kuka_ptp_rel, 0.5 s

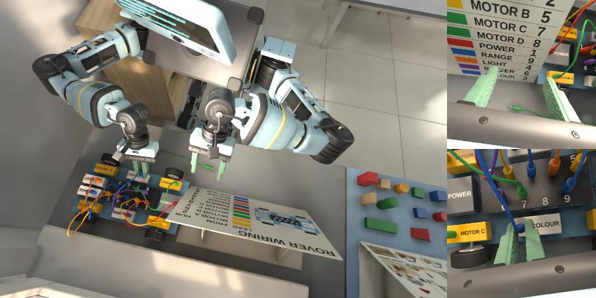R joints 139 26 -87 110 71 -84 72, 578 -45 811, 50 11 -86, 23 -97 0, 12. L joints 149 41 -76 119 84 -101 79, 530 167 924, 52 3 -85, 5 -100 0, 65. Torso joints 182. Base. Camera 713 252 1565, -38 -9 -92, -34 94 5

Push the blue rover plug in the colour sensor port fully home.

R: PTP_REL {A1 -0.87, A2 0.10, A3 -0.45, A4 0.41, A5 -1.23, A6 0.43, A7 0.57}
R: GRIP(0.0)
L: PTP_REL {A1 0.01, A2 -0.02, A3 0.00, A4 -0.07, A5 0.00, A6 0.00, A7 -0.05}
